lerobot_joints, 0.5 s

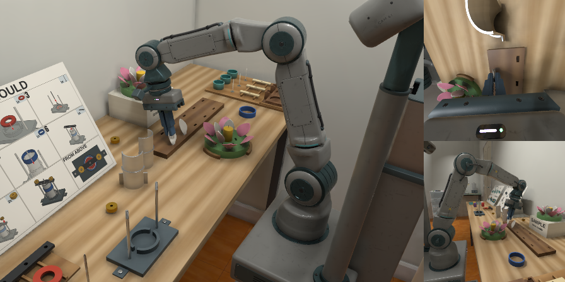R joints 5 16 20 96 -3 84 -79, 468 85 59, -26 -2 -97, 96 7 -26, 4. Torso joints 260. Camera -120 901 649, 41 -75 -52, -86 -51 6
{"j1.pos": 5.1, "j2.pos": 15.8, "j3.pos": 19.7, "j4.pos": 96.5, "j5.pos": -2.6, "j6.pos": 83.6, "j7.pos": -79.1, "grip.pos": 4, "t1.pos": 260.0}

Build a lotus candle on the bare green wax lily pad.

{"j1.pos": 19.6, "j2.pos": 18.1, "j3.pos": 38.2, "j4.pos": 96.5, "j5.pos": -7.6, "j6.pos": 83.8, "j7.pos": -73.9, "grip.pos": 4, "t1.pos": 260.3}
